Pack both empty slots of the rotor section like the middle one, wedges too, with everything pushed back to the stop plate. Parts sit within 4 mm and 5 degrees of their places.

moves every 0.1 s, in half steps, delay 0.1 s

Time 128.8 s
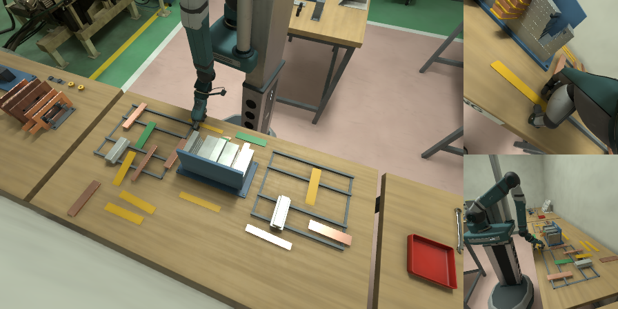C561 R469713408496600501458499409017t517525606i517570607m506544574e481572437

Ri500500501
hold
Rt500505500i500496501
hold
Ri501496500
Rt501502500i501496500
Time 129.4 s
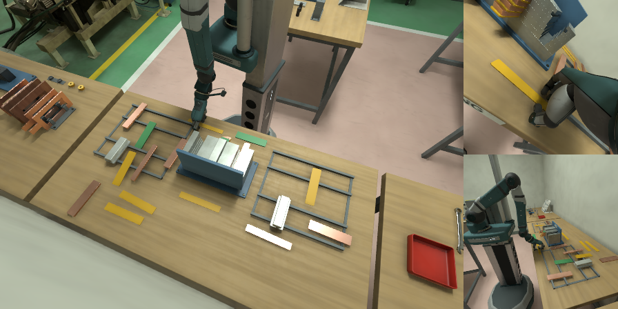C561 R469714408495600501458499409013t517528606i517567607m506544574e481573437

Ri501496501
Rt501501501i500496501
Rt501502501i500496501
Rt500503501i500496501
Rt500503500i500496500
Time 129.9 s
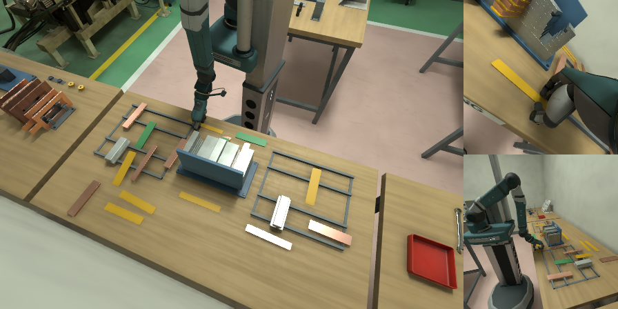C561 R469714408495600501458499409008t517530606i518562607m506544574e481573437

Rt500500499i500499499
Rt500503498i500497498m500500497
Rt501504498i501496498
R501500502m500500497
R501484502i501495499m500500497
R501462502m500500497
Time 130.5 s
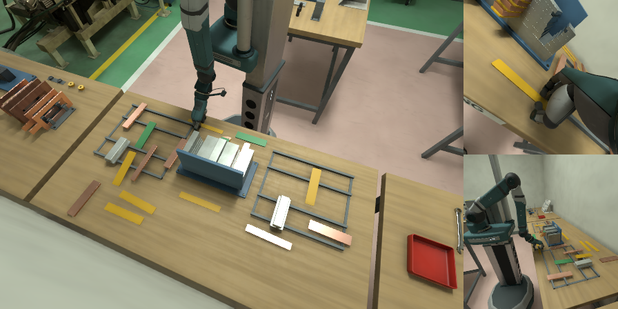C561 R469714408495600501458499409007t518531606i518562607m506544571e481573437

R500432500
R498408501t500505498i501494498m500500497
R496394501
R492394501500504500500
R466410499497514497500m500500497
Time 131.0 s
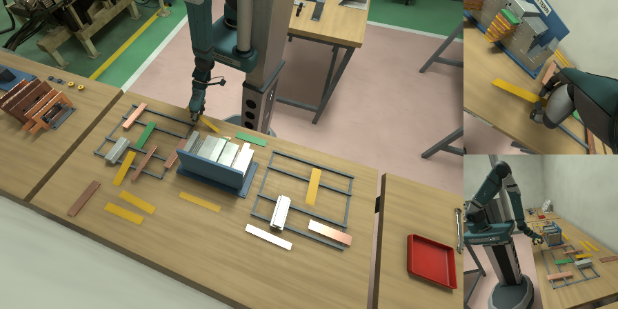C561 R469696408495600501458499409007t518531607i518561608m506544567e487556449

R437428495492526494500
R418444495489534493500
R411452500487536494500i501494497m500501498
R408456507487536494500
R404456511487536494500
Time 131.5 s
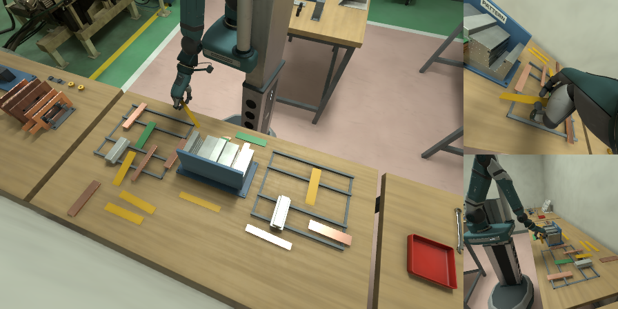C561 R454677407500600494439495421007t518531607i518561608m506544564e489546464

R404456515487536494500
R403454519486536496500
R403454526486534496500
R403454530486536496500
R402456535486536496500
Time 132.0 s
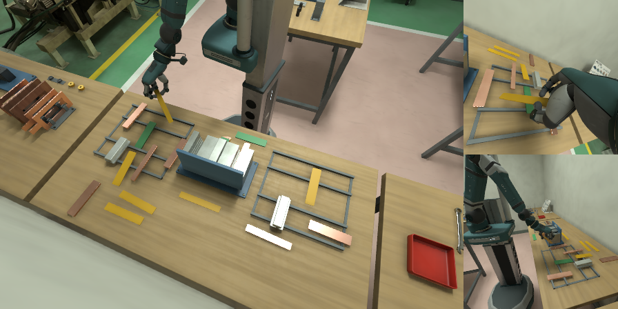C561 R430666410501598482417491445007t518531607i519561608m506545563e486543472

R405456538486534496500
R419462535487528498500
R439472531489522499500
R463484521
R484494509498504501500
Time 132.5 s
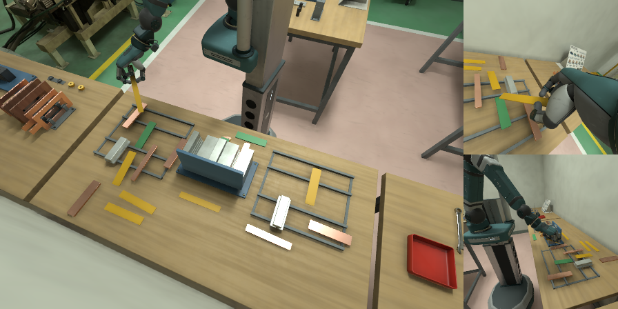C561 R409656418498595470405489471007t518531607i519561608m506545563e483542478

hold
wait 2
R501500502
R501500502500500500500
R501500502
hold
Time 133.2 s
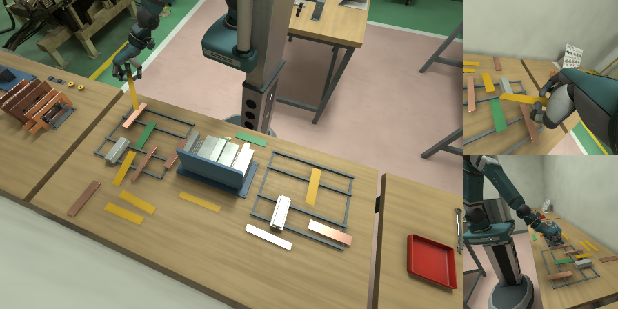C561 R407655419497595470404489473007t518531607i519561608m506545563e483542478

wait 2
B496500501
B488500502
B479500503
B470500505
B462500506
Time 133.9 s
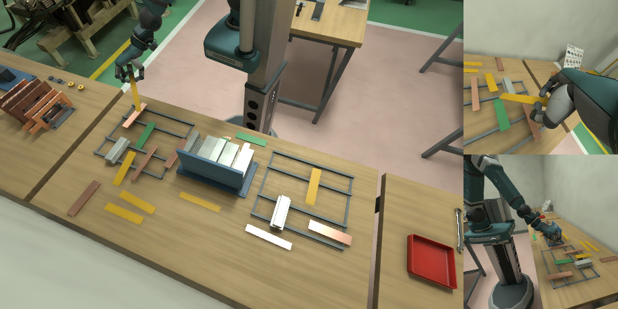C561 R411655416497595470405489472007t518531607i519561608m506545563e487542476

B455500507
B448500509
B442499510
B436499511
B431499510
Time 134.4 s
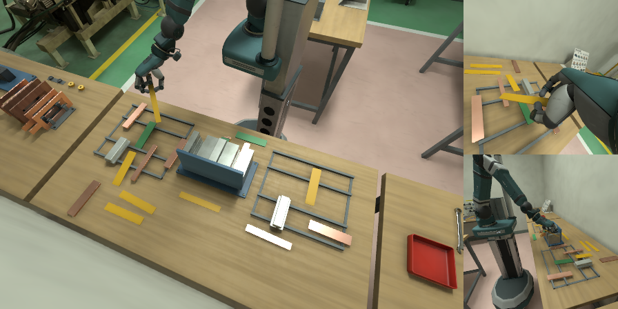C561 R434655401498595470405489470007t518531607i519561608m506545563e508542463

B429499510
R501500502 B426499511
B425499511
B425499510
B427499511
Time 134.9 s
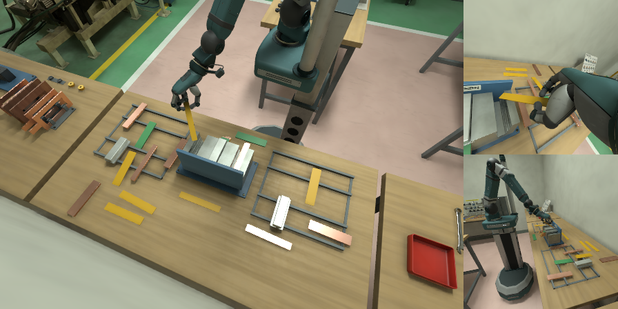C561 R470655379499595470407489466007t518531607i519561608m506545563e541542444

B430499510
B432499510
B436500509
B441500508
B448500508
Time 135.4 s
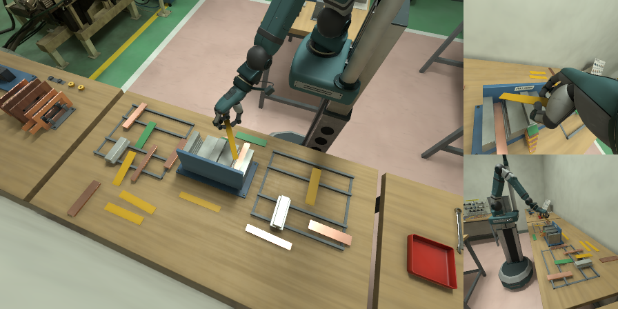C561 R505655359500595470408488463007t518531607i519561608m506545563e574542426

B455500509
B463500507
B471500505
B479500503
B488500502
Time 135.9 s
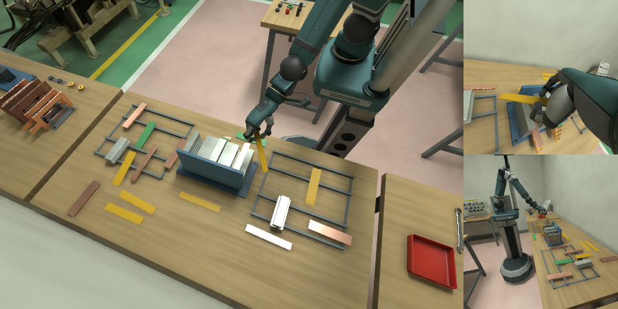C561 R527655347501595470409488460007t518531607i519561608m506545563e594542416

hold
hold
hold
hold
hold
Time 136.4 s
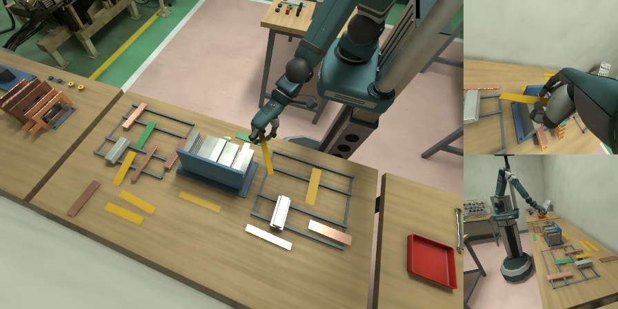C561 R530655346501595470409489460007t518531607i519561608m506545563e597542415

R482498508496508499500
R461498515491516497500
R442498523486522496500
R432498531484528497500
R426500537482530496500
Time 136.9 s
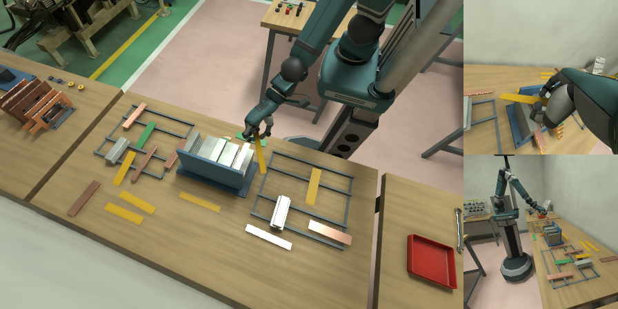C561 R524655348500593464405488470007t518531607i519561608m506545563e594543415

R423506542482532496500
R420510545480532498500
R421514549480532498500
R423518553480530498500
R423518555480530498500
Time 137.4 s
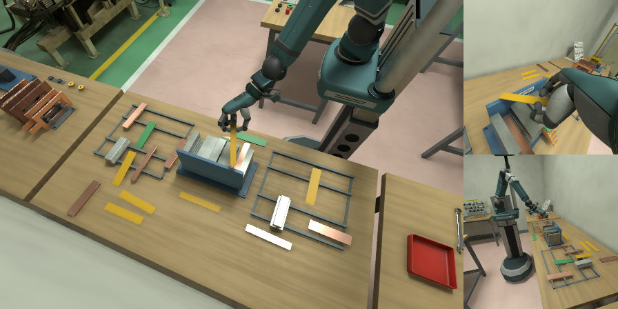C561 R504656357491586450401489499007t518531607i519561608m506545563e585548416

R425520559479530501500
R426524562479530501500
R427534566479530501500
R433544564481528500500
R452560547485520501500
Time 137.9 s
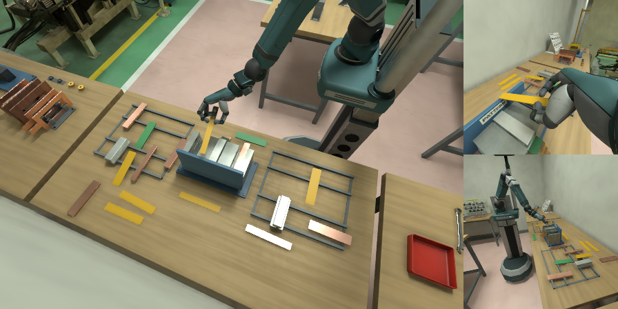C561 R485662371477576439404492527007t518531607i519561608m506545563e573555418

R473570528492512501500
R490560514
R496536508
R499516504
R501508504
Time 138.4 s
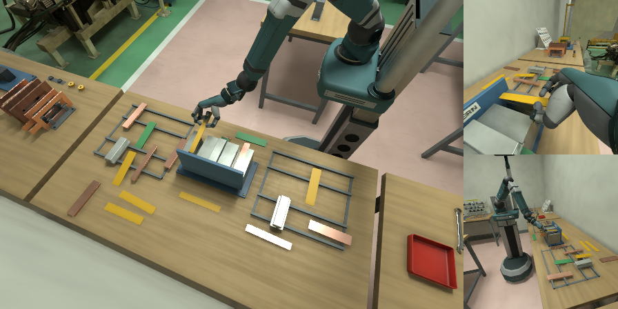C561 R478676377471572437407495536007t518531607i519561608m506545563e563566418

hold
hold
hold
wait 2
R499498498
R501498497
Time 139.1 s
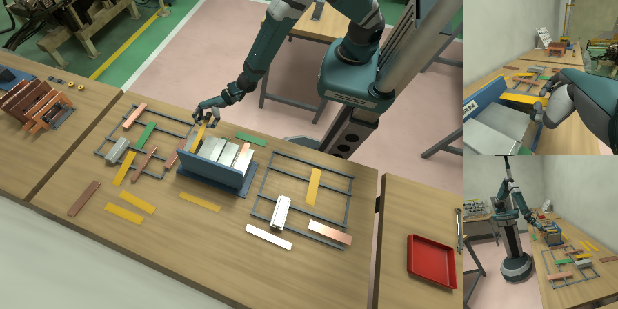C561 R478677378471572437407495537007t518531607i519561608m506545563e562567418

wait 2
R500500500
hold
R500504500
R501508502
R501520502
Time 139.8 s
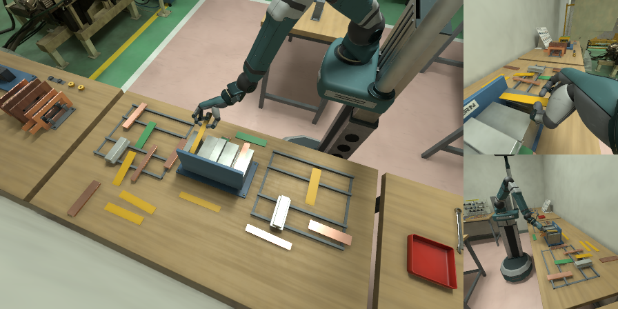C561 R478677377471572437407495536007t518531607i519561608m506545563e562567418

R501534502
R500548500497502503500
R500552500
R501552502496502501500
R501550502496502501500
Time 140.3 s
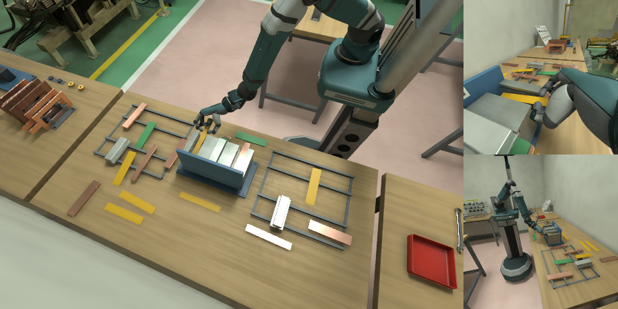C561 R478687378470571436407494537007t518531607i519561608m506545563e557574416

R501542502494502502500
R503528501496502501500
R503512501
R500504500502500499500t499505498i500493496
R500502500504498499500
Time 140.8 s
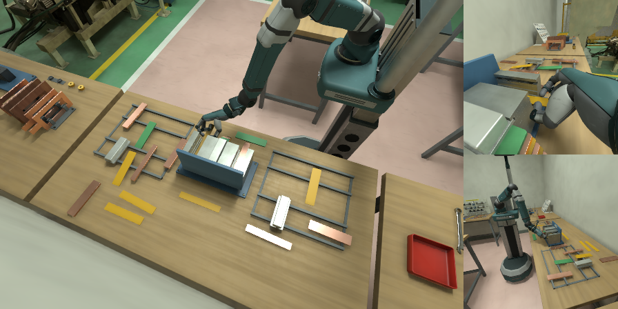C561 R478695378468569434408494539007t518531607i519561608m506545563e553581415

R500502500506498498500
R502500499506498498500
R500500500506496498500
R500504500
R500512500
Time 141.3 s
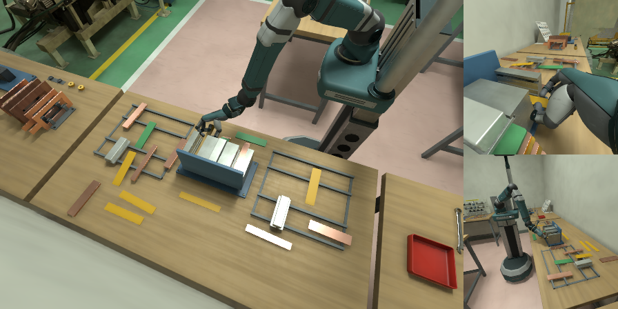C561 R478696378471572437407494536007t517530608i518561608m506545563e554581415

R501518502497502499500
R501520502497502497500
R501520502497502492500
R498518501503502489500
R498514501503500489500
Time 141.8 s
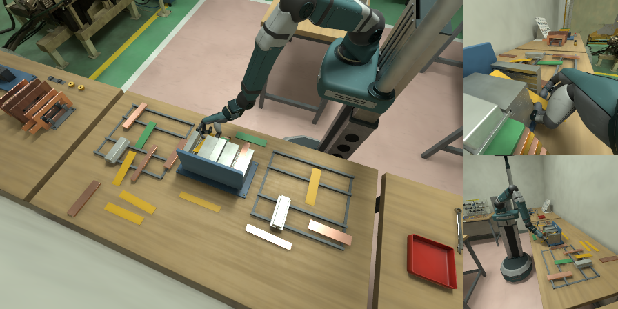C561 R478700378473572437407498538007t517530608i518561608m506545563e552584414

R498508501502500493500
hold
hold
R500500500
hold
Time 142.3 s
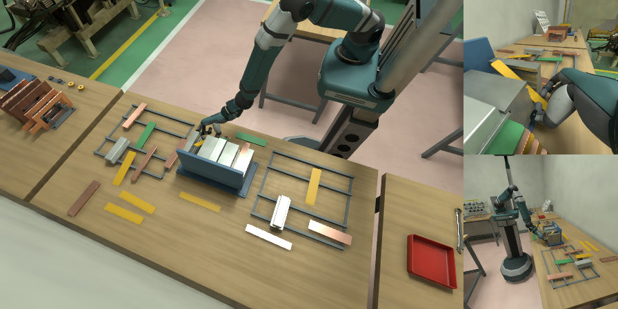C561 R478701378476574438407501538007t517531607i518561608m506545563e552584414

hold
hold
Rt500505498i501495498
R498502501t500502499i500498499
R498504501t500499500i500501500
Rt500497501i500503500
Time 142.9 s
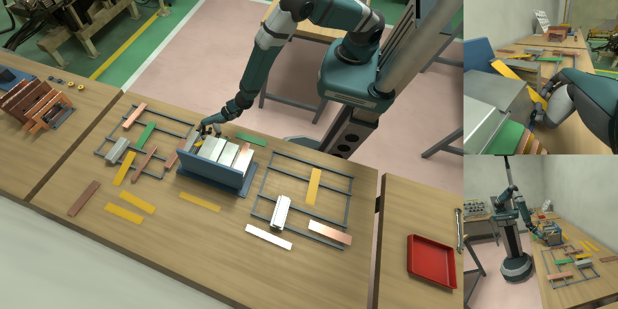C561 R478701378476574438407501538007t517531607i518561608m506545563e552584414

Rt499494501i499505500
Rt500495500i499506500m500499504
Rm500499506
Rt501500499m500500507
Rt500501499m500500506
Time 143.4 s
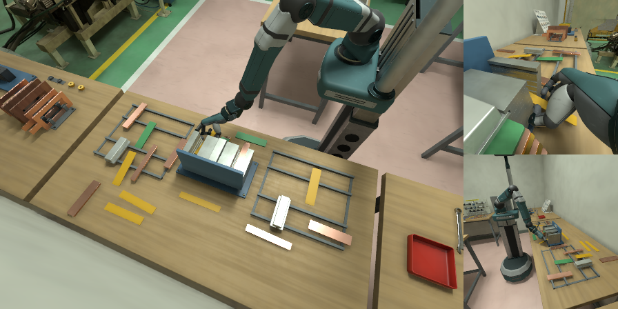C561 R478702378476574438407501538016t517525607i517568608m506544567e552584414

Rm500500506
R501500502
R504500507502500499500
R507500515504500499500
R508500518504500499500
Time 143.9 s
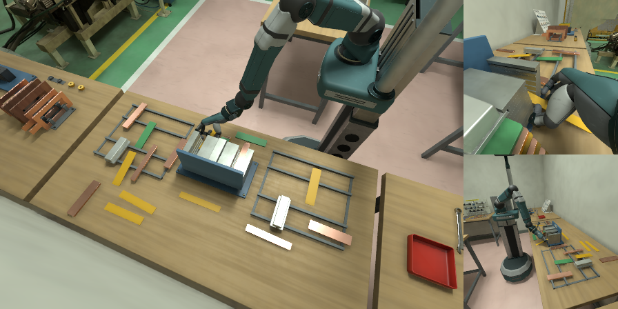C561 R479702379476575438407501538015t517526606i517568608m506544574e552584414

R509500520506500498500
R505500515
hold
hold
hold
Rt501505500i501495500
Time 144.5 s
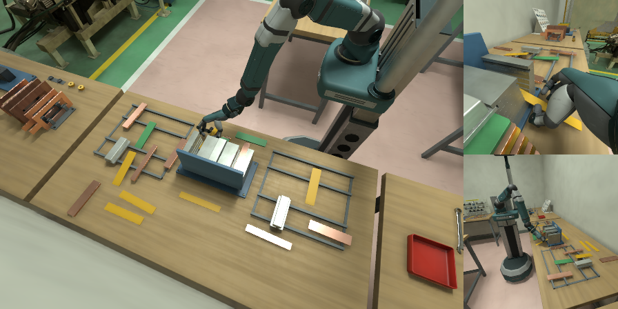C561 R480702382477577440407501538015t517526606i517568608m506544574e552582416

hold
Ri501495500
Ri500495500
Rt500501500i500495500
Rt500502500i500495500
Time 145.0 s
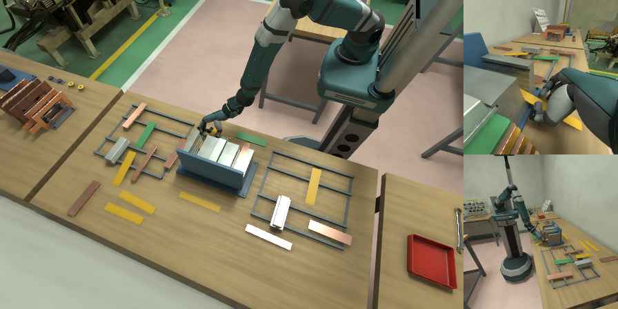C561 R480702382477577440407501538007t518531607i518561608m506544574e552582416

Rt500503500i501495500
Rt500504500i501495500
Ri501495500
Rt500503500i500495500
Rt500503500
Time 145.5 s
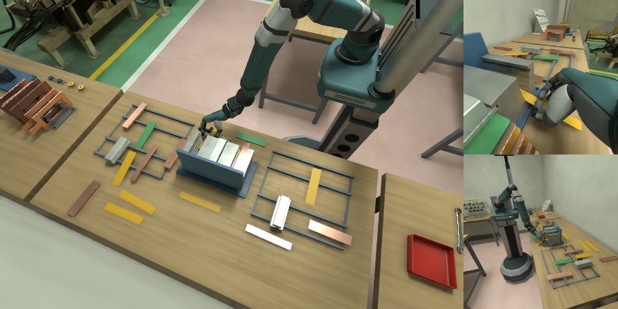C561 R480702382477577440407501538000t518535607i519554608m506544574e552582416

Rt500503500
R499500498t500503499
R498500494498500501500t500504499i500499499
R496498489t500505499
R496498487496500501500t500504500
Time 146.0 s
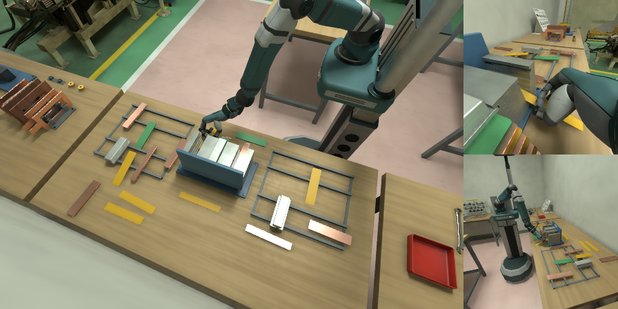C561 R480702381476576440407501538000t518539606i519552608m506544574e552583416

R496498487t500500499i500498499
R497500491498500501500t500501499i500496498m500500498
R496500493498500501500i501496498m500500497
R497500492m500500497
R497500492498500501500m500500497
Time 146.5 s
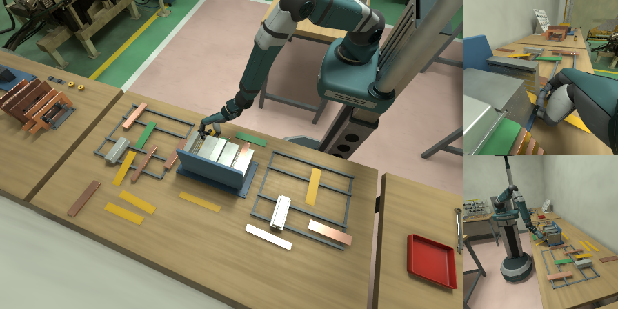C561 R478702379476575438407501538000t517540606i519551608m506544572e552584415

Ri500498499m500500497
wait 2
Rt500501499i500499499
R501500502t500494501i499507500m500500502
Rt499487500i498516500m500499504
Rt499486500i498516500
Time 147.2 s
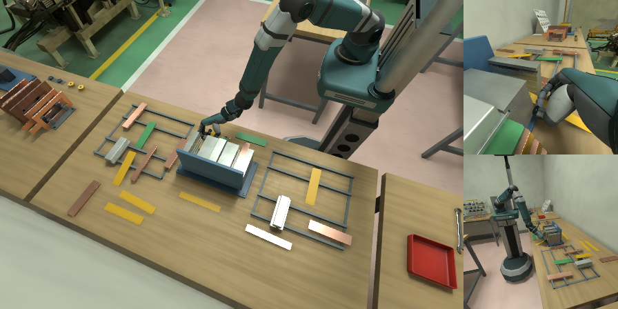C561 R478702378476574438407501538000t517537606i519554608m507544570e552584414

Rt499488500i498515500m500499503
R501500502t500492501i499508500m500501502
Rt500496500
Ri500501500
hold
hold
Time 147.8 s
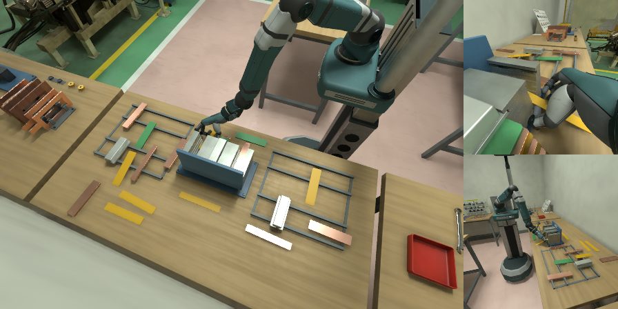C561 R478702378476575438407501538021t517522606i517572608m507544574e552584414

R503500501497502505500t500501500i500498500
R504500507494502508500t500504499i500496498m500500498
R509506522500502506500t500501500i500499500m499500500
R516510535506502500500t500503499i500497499m500500499
R519512544509500497500t500499501i500501501m500500501
R520514548511500496500m500500501
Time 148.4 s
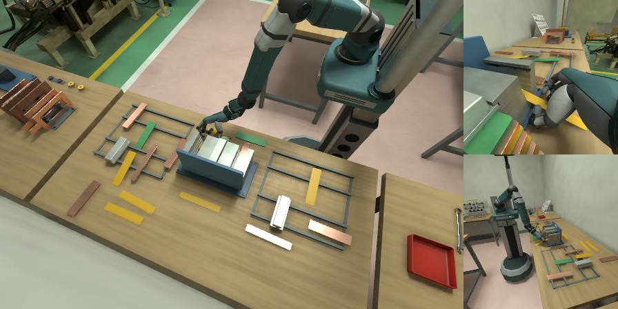C561 R480703382473574438408498539017t517524606i517569607m506544573e551585416

R518514547511500496500
R517516545511500494500
R513522532
R508526516503500497500
R503518508502500499500
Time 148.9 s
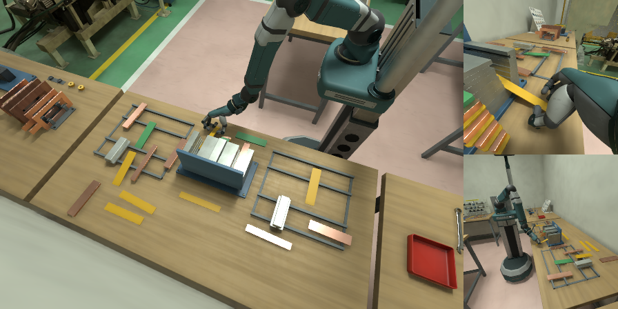C561 R485707393475580445408498539018t517524607i517570608m506544574e550584420

hold
R501500502
hold
Rt501505500i500495500
hold
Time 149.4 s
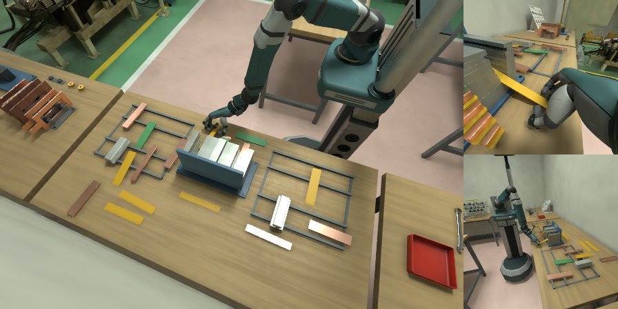C561 R485710394475580446408498539018t517524607i517570608m506544574e550586420

Ri501495500
Ri501495500
Rt500501500i500495500
Rt500502500i500495500
Rt500503500i500495500
